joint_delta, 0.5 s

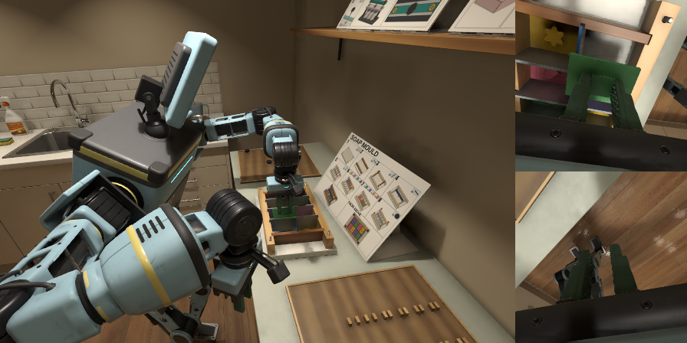R joints 152 69 -112 115 -73 96 58, 420 -360 201, 0 0 -100, -24 -97 0, 22. L joints 123 16 -92 94 98 -90 2, 480 25 127, 0 1 -100, -97 -24 0, 24. Torso joints 418. Base. Camera 519 -677 674, -15 86 -49, 99 15 -4

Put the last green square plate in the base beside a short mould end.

L481471494485482514514476 B500500500
